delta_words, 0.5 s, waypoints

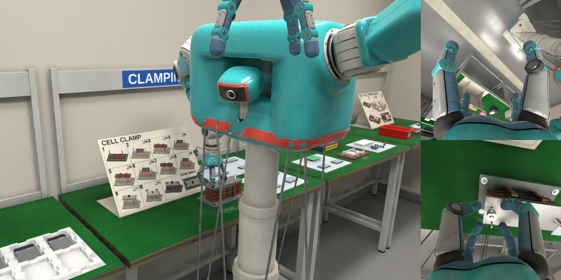R 17 525 1338, 1 100 0, 100 -1 8, 48, tips 0 -31 123, 31 0 123, 0 30 123, -30 0 123. L 62 -1 458, 0 100 0, -67 0 75, 126, tips 0 73 123, 73 0 123, 0 -73 123, -73 0 123. Base. Camera 614, 0 25 97, 100 -2 0

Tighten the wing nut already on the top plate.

R left 2 up 1 away 1 ccw 46 open 1t500501500i500500500m500500500r499500499 B500500500
